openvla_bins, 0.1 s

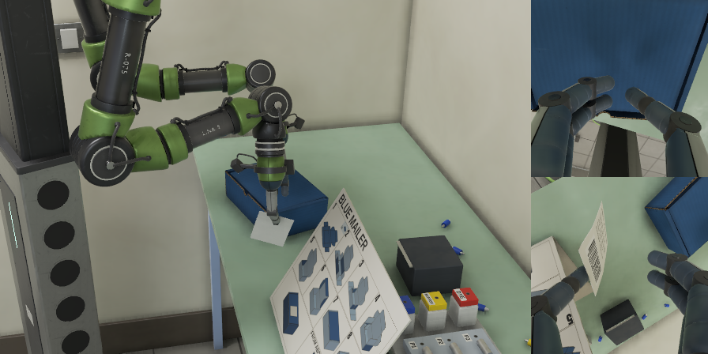R 26 58 1655, 12 67 73, 12 -74 66, 60, tips 0 -40 146, 12 38 147, -12 38 146. L 22 -14 1914, 2 86 52, 45 45 -77, 12, tips 0 15 146, 12 -14 147, -12 -14 147. Base. Camera 1043, 0 -87 -48

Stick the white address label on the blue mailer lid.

128 128 129 128 129 128 122 128 128 127 128 128 128 128 128 128 128 128 129 127 128 128 24 128 128 128 128 128 128 128 128 128 128 128 128
